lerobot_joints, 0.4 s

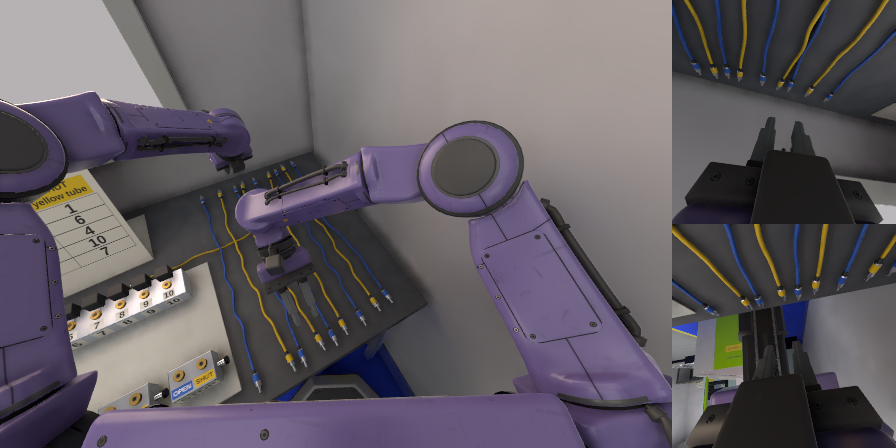R joints 117 -14 54 83 18 -111 75, 278 55 991, -66 -33 -68, 45 -89 0, 25. L joints 127 15 24 78 -63 -53 -81, 691 277 1017, 48 33 -81, -56 83 0, 25. Torso joints 780. Base. Camera 124 -2 1487, 60 -2 -80, -3 -100 0
{"right_j1.pos": 116.8, "right_j2.pos": -14.3, "right_j3.pos": 53.8, "right_j4.pos": 82.7, "right_j5.pos": 18.0, "right_j6.pos": -110.8, "right_j7.pos": 75.2, "right_grip.pos": 27, "left_j1.pos": 127.1, "left_j2.pos": 14.9, "left_j3.pos": 23.9, "left_j4.pos": 78.3, "left_j5.pos": -63.0, "left_j6.pos": -53.0, "left_j7.pos": -81.0, "left_grip.pos": 27, "t1.pos": 780.0, "forward.pos": 0.0, "left.pos": 0.0, "turn_left.pos": 0.0}

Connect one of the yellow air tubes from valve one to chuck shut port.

{"right_j1.pos": 105.9, "right_j2.pos": -15.0, "right_j3.pos": 51.3, "right_j4.pos": 78.0, "right_j5.pos": 5.7, "right_j6.pos": -105.4, "right_j7.pos": 72.1, "right_grip.pos": 27, "left_j1.pos": 115.4, "left_j2.pos": 7.6, "left_j3.pos": 15.2, "left_j4.pos": 73.8, "left_j5.pos": -87.3, "left_j6.pos": -36.9, "left_j7.pos": -64.6, "left_grip.pos": 27, "t1.pos": 779.8, "forward.pos": 0.0, "left.pos": 0.0, "turn_left.pos": 0.0}
